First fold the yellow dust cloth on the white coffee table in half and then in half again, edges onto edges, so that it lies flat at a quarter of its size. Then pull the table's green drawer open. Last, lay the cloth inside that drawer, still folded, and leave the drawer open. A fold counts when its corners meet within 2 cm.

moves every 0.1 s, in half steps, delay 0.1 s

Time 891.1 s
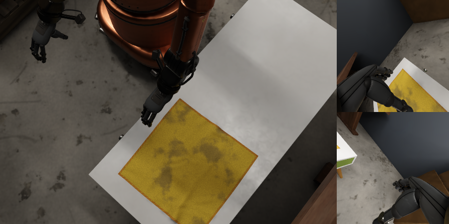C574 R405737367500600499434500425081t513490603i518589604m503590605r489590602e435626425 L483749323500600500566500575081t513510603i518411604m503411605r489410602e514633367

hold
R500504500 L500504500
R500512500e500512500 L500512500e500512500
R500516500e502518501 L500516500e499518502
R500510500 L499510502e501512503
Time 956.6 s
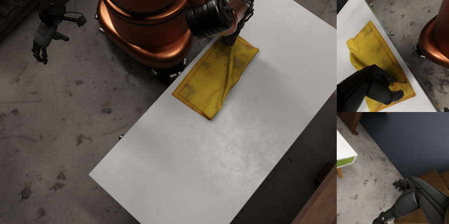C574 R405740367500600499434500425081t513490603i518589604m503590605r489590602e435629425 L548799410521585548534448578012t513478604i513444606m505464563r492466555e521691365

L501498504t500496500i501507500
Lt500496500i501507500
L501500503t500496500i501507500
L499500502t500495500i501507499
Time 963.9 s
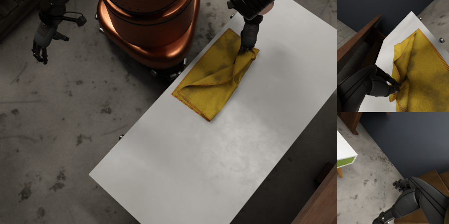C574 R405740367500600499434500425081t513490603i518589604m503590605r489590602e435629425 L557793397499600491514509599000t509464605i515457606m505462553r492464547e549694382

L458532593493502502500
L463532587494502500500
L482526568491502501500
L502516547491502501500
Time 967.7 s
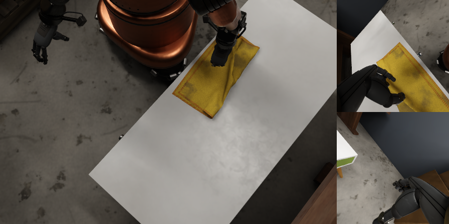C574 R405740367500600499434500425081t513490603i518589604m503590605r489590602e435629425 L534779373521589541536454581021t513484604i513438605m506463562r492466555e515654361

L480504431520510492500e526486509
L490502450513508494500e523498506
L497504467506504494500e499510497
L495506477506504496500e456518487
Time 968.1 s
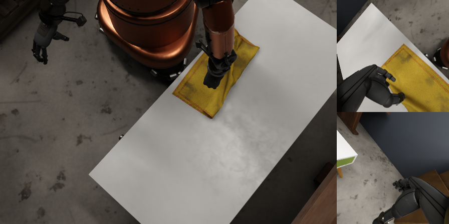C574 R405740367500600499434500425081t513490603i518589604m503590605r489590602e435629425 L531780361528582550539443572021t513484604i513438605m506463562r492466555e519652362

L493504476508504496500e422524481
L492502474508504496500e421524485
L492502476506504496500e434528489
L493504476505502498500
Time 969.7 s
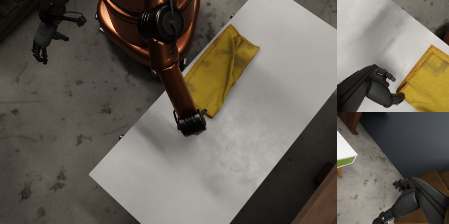C574 R405740367500600499434500425081t513490603i518589604m503590605r489590602e435629425 L521796329549560563537420548021t513484604i513438605m506463562r492466555e490699364

L508506503
L519514507
L528518516499500502500
L529512525
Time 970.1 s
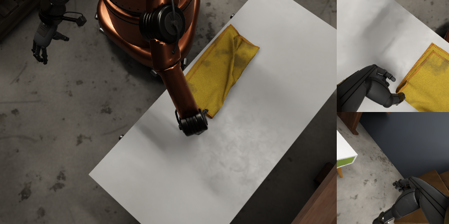C574 R405740367500600499434500425081t513490603i518589604m503590605r489590602e435629425 L523798330549560563537420548021t513484604i513438605m506463562r492466555e492700364

L530504530
L526500528
L518500521
hold
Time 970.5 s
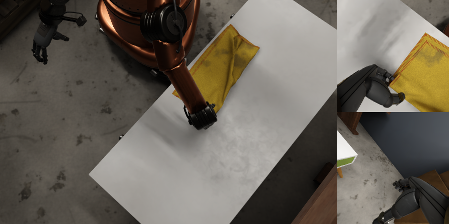C574 R405740367500600499434500425081t513490603i518589604m503590605r489590602e435629425 L530799336548561563537421548021t513484604i513438605m506463562r492466555e492697363

hold
hold
hold
L490498509
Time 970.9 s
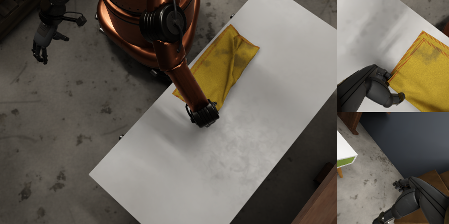C574 R405740367500600499434500425081t513490603i518589604m503590605r489590602e435629425 L530799337548561563537421548021t513484604i513438605m506463562r492466555e491697363

L479498518
L472498524
L470500525
L470500525e473480499
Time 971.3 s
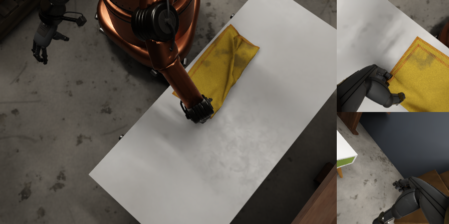C574 R405740367500600499434500425081t513490603i518589604m503590605r489590602e435629425 L525799341548561563537421548021t513484604i513438605m506463562r492466555e485694363

L470498525e475480498
L472498524
L475500523
L485500514
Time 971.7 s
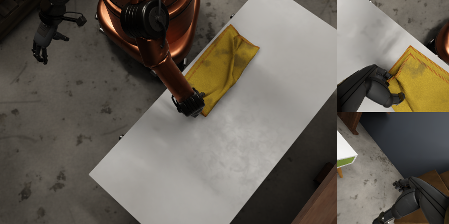C574 R405740367500600499434500425081t513490603i518589604m503590605r489590602e435629425 L519799347548561563537421548021t513484604i513438605m506463562r492466555e479690363

hold
hold
hold
hold
L493498508t500496500i500504500
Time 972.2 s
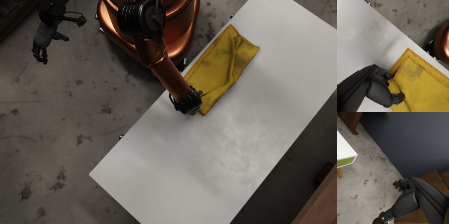C574 R405740367500600499434500425081t513490603i518589604m503590605r489590602e435629425 L518799347548561563538421548021t513484604i513438605m506463562r492466555e479690363

L484498516
L479498516i500504500
L479500516t500497500i500504500
L488502509i500504500
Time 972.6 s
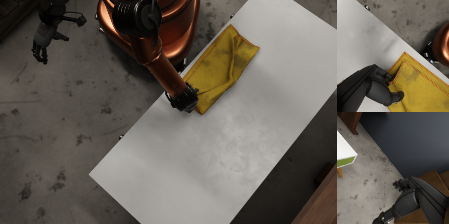C574 R405740367500600499434500425081t513490603i518589604m503590605r489590602e435629425 L514799351548561563538421548014t513480604i513442605m506463562r492466555e475688364

L496502501t500497500i500505500
L499502497t500497500i500505500
L498502499i500505500
L498502499t500497500i501505500
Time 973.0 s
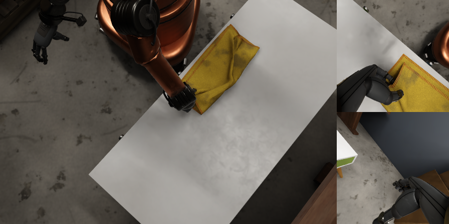C574 R405740367500600499434500425081t513490603i518589604m503590605r489590602e435629425 L513800351548561563537421548009t513477604i513447605m506463562r492466555e475688364

L499502497t500502500i501505500
L499504497i501505500
L499504497i500505500
L499502497i500505500
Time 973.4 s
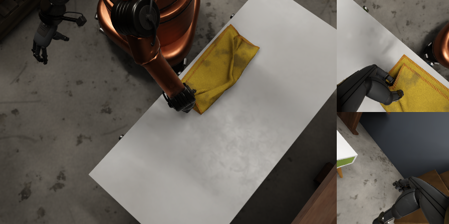C574 R405740367500600499434500425081t513490603i518589604m503590605r489590602e435629425 L513801350548561563538421548007t513478604i514453606m506463562r492466555e475689364

L498502499i501505499
L498502499i501506498
Lt500499500i500502499
L500500500t500491499i501507498m500500499r500500499
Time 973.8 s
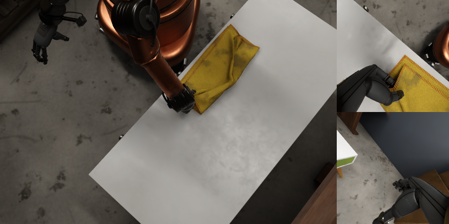C574 R405740367500600499434500425081t513490603i518589604m503590605r489590602e435629425 L513801350548561563537421548005t513479604i515460604m506463562r492466555e475690364

Lt501483496i502513494m500500497r500500497
Lt502480493i504518491
Lt502480493i503518490m500500497
Lm500500497r500500498
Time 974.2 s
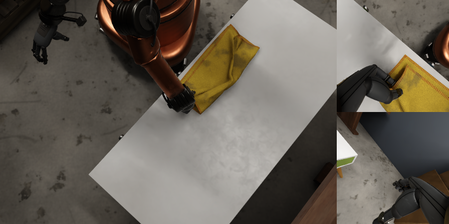C574 R405740367500600499434500425081t513490603i518589604m503590605r489590602e435629425 L513801350548561563537421548000t513474604i515462604m506463559r492466553e475690364

Lt502479492i504519489r500500498
Lt502478492m500500497r500500498
Lr500500498
Lm500500498r500500498
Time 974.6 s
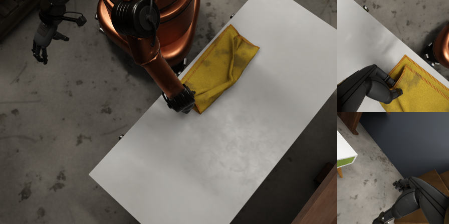C574 R405740367500600499434500425081t513490603i518589604m503590605r489590602e435629425 L513801350548561563537421548000t513474604i515462604m506463555r492466550e475690364

Lm500500498r500499498
hold
Lm500499498r500499499
Lr500499499
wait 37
L491500497
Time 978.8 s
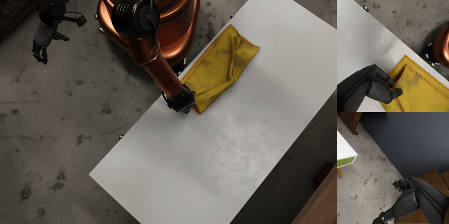C574 R405740367500600499434500425081t513490603i518589604m503590605r489590602e435629425 L513801350548561563537421548000t513474604i515462604m506462553r492464547e475690364

L482502496
L479504495
L479504493
L482506491
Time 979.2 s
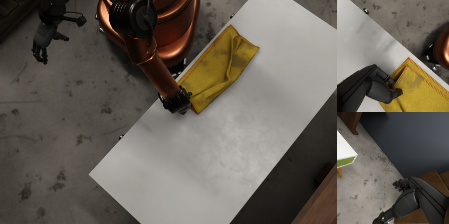C574 R405740367500600499434500425081t513490603i518589604m503590605r489590602e435629425 L509802349548561563537421548000t513474604i515462604m506462553r492464547e473691365

L486508493
L491506495
hold
hold
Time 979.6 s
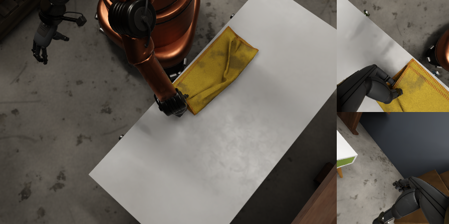C574 R405740367500600499434500425081t513490603i518589604m503590605r489590602e435629425 L506803347548561563537421548000t513474604i515462604m506462553r492464547e472694366

hold
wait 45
L501488504
L501480509
L496478511
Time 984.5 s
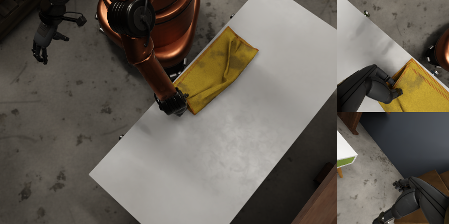C574 R405740367500600499434500425081t513490603i518589604m503590605r489590602e435629425 L507802348548561563537421548000t513474604i515462604m506462553r492464547e472693366

L492482516
L488488517
L486494516
L492496512
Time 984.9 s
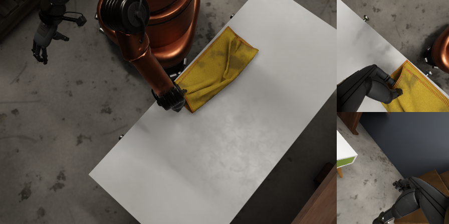C574 R405740367500600499434500425081t513490603i518589604m503590605r489590602e435629425 L504799351548561563537421548000t513474604i515462604m506462553r492464547e468687366

L497498503
hold
L500500500
hold
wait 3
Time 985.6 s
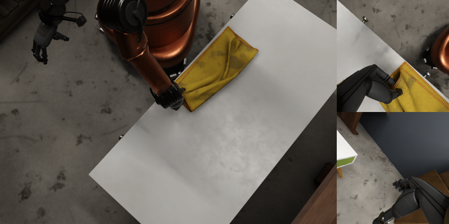C574 R405740367500600499434500425081t513490603i518589604m503590605r489590602e435629425 L504799352548561563537421548000t513474604i515462604m506462553r492464547e467687366

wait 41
L494502498
L487506493
L484510492
L486512493
L487512493
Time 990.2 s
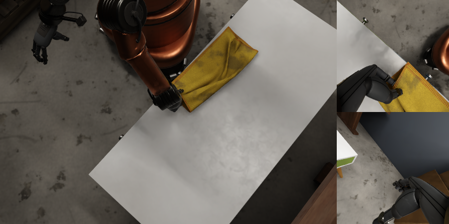C574 R405740367500600499434500425081t513490603i518589604m503590605r489590602e435629425 L501800351549561563537421548000t513474604i515462604m506462553r492464547e466690367

L491512495
L494506498
hold
hold
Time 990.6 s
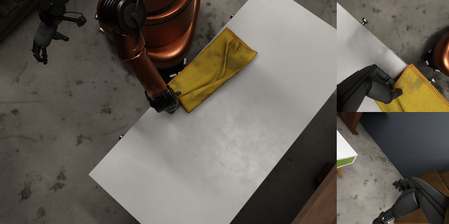C574 R405740367500600499434500425081t513490603i518589604m503590605r489590602e435629425 L499802350549561563537421548000t513474604i515462604m506462553r492464547e466691368

L500500500
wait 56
Lt502481494i503516492m500500501
Lt501493498i500499499m500501504r500501503
Lt500508500i498480502m500500506r500502506
Lt500513500i498475501m500501508r500502506
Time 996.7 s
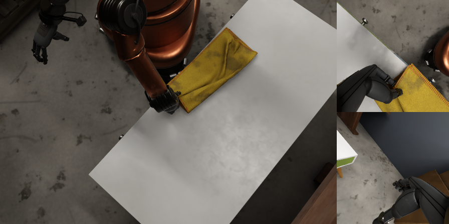C574 R405740367500600499434500425081t513490603i518589604m503590605r489590602e435629425 L499802350548561563537421548001t513474604i514458605m506463556r492466550e466692368

Lt500514500i498474499r500500505
Lt500508500i499483499m500500502r500500503
Li499482501m500500501
Li498481501
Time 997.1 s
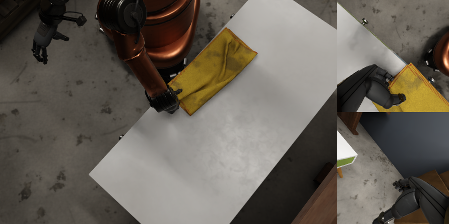C574 R405740367500600499434500425081t513490603i518589604m503590605r489590602e435629425 L500802350549561563537421548020t512487604i514445603m506463561r492466555e466691368

Li498480501
Li498478501
Li498476501
Li498475501
Li498473500
Li498471500
Li498470499
Li497469499
Li497467498
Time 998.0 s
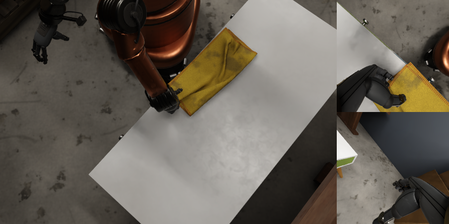C574 R405740367500600499434500425081t513490603i518589604m503590605r489590602e435629425 L500801350548561563538421548022t512487604i514442604m506463562r492466555e466691368

Li497466497
Li497465496
Li497464495
Li497463495
Li497462494
Li497461494
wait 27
L498512499
L499510497
L497508497
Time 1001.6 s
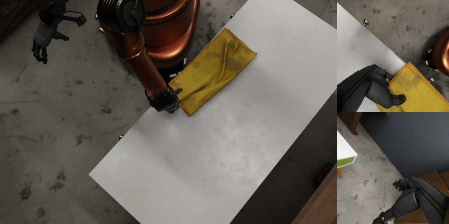C574 R405740367500600499434500425081t513490603i518589604m503590605r489590602e435629425 L500800350548561563538421548023t512487604i513440605m506463562r492466555e466690367

L495508496
L492506493
L489504490i498465493
L483502481
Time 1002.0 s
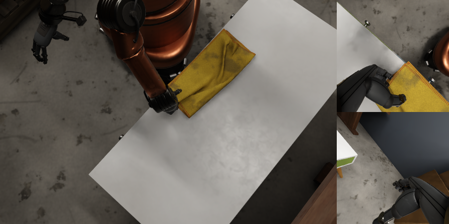C574 R405740367500600499434500425081t513490603i518589604m503590605r489590602e435629425 L499800348548561563538421548026t512487604i512435606m506463562r492466555e466690368

L477500470e504510501
L482494462i499472494
L497484454
L512476455i499481496
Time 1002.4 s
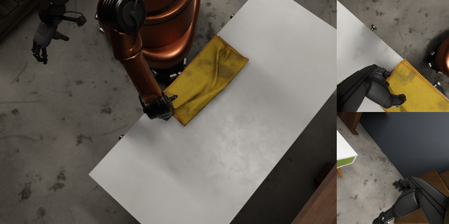C574 R405740367500600499434500425081t513490603i518589604m503590605r489590602e435629425 L495796340548561563538421548034t512487604i512418604m506463562r492466555e467690367

L521472459i500490497
L521478471i500501500
L510490489i501521504
Li501524504
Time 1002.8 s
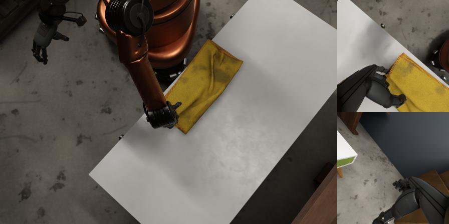C574 R405740367500600499434500425081t513490603i518589604m503590605r489590602e435629425 L499792334548561563537421548036t512488604i511415603m506463562r492466555e471690365

Li501519502
hold
hold
hold
Li500501500
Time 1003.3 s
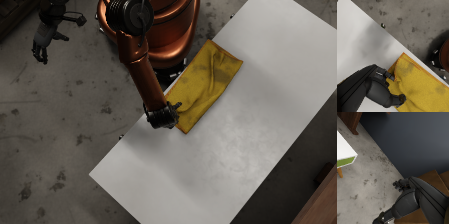C574 R405740367500600499434500425081t513490603i518589604m503590605r489590602e435629425 L499792334548561563537421548026t512487604i512433605m506463562r492466555e471690365

L494502498
L483504494
L477508492
L475510491
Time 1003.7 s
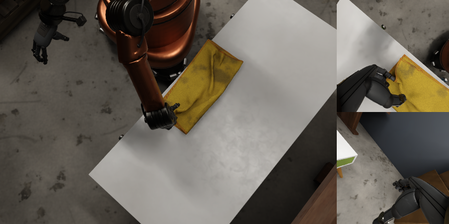C574 R405740367500600499434500425081t513490603i518589604m503590605r489590602e435629425 L496793333548561563537421548026t512487604i512434605m506463562r492466555e471691366

L476512489
L477516492
L483514494
hold
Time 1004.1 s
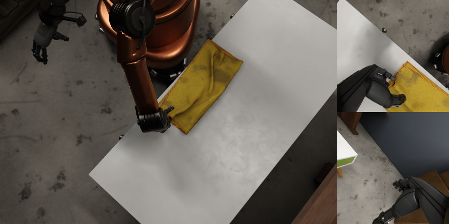C574 R405740367500600499434500425081t513490603i518589604m503590605r489590602e435629425 L491796331549561563537421548026t512487604i512434605m506463562r492466555e472697367

hold
hold
L511502500
L522506499
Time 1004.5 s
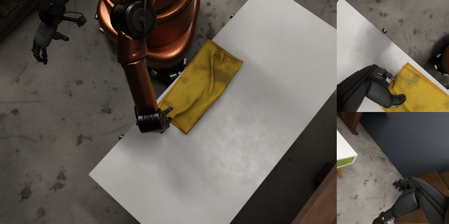C574 R405740367500600499434500425081t513490603i518589604m503590605r489590602e435629425 L491796330549561563537421548026t512487604i512434605m506463562r492466555e472697368

L522506510
L514502522
L496498522
L487498519
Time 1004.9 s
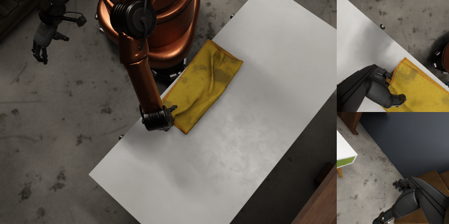C574 R405740367500600499434500425081t513490603i518589604m503590605r489590602e435629425 L495797333548561563537421548026t512487604i512434605m506463562r492466555e472696367

L487500512
hold
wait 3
Lt500495500i500505500
hold
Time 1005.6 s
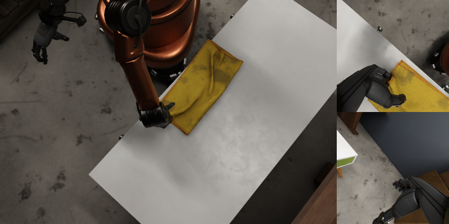C574 R405740367500600499434500425081t513490603i518589604m503590605r489590602e435629425 L493797335548561563537421548026t512487604i512434605m506463562r492466555e469695368

Li500504500
Lt500496500i500504500
Li500504500
Lt500497500i500504500
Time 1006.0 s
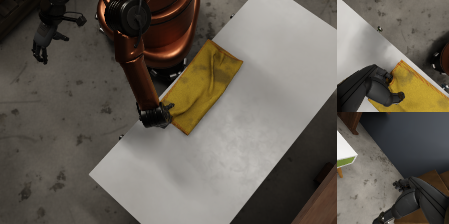C574 R405740367500600499434500425081t513490603i518589604m503590605r489590602e435629425 L493797335548561563537421548016t513481604i512441605m506463562r492466555e469695368

Lt500497500i500504500
Lt500496500i500504500
Li500504500
Lt500496500i500504500
Lt500496500i501504500
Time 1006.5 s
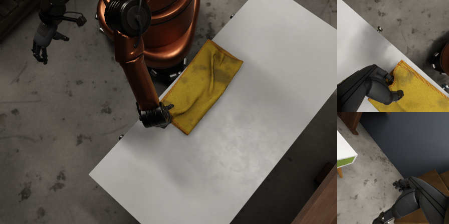C574 R405740367500600499434500425081t513490603i518589604m503590605r489590602e435629425 L493797335548561563537421548010t513477604i513446605m506463562r492466555e469695368

Li501505500
Lt500496500i501504500
Lt500496500i500504500
Lt500496500i500505500
